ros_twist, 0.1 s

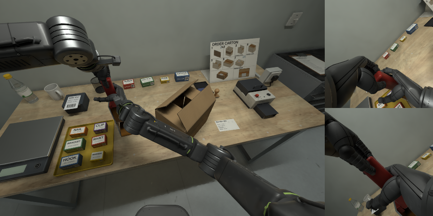R 506 235 1204, 22 97 -5, 98 -22 0, 67, tips 12 0 105, 17 79 105, 3 79 105, -10 80 102, -24 80 90. L 496 197 1254, 0 4 -100, -98 -18 -1, 16, tips 13 -26 104, 16 -55 105, 3 -54 104, -11 -48 102, -23 -74 92. Base. Head 0 49. Camera 133 3 1536, 66 0 -75, 0 -100 0

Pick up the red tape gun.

right_twist: {linear: {x: 0.000, y: 0.000, z: 0.000}, angular: {x: 0.01, y: -0.01, z: -0.03}}
right_gripper: {position: 0.066}
right_thumb: {thumb_x: 0.000, thumb_y: 0.000, thumb_z: 0.000}
right_index: {index_x: 0.000, index_y: 0.000, index_z: 0.000}
right_middle: {middle_x: 0.000, middle_y: 0.000, middle_z: 0.000}
right_ring: {ring_x: 0.000, ring_y: 0.000, ring_z: 0.000}
right_little: {little_x: 0.000, little_y: 0.000, little_z: 0.000}
left_twist: {linear: {x: 0.000, y: 0.000, z: 0.000}, angular: {x: 0.00, y: 0.00, z: 0.00}}
left_gripper: {position: 0.001}
left_thumb: {thumb_x: 0.000, thumb_y: 0.000, thumb_z: 0.000}
left_index: {index_x: 0.000, index_y: 0.000, index_z: 0.000}
left_middle: {middle_x: 0.000, middle_y: 0.000, middle_z: 0.000}
left_ring: {ring_x: 0.000, ring_y: 0.000, ring_z: 0.000}
left_little: {little_x: 0.000, little_y: 0.000, little_z: 0.000}
cmd_vel: {linear: {x: 0.000, y: 0.000}, angular: {z: 0.00}}
head: {pan: 0.00, tilt: 0.00}
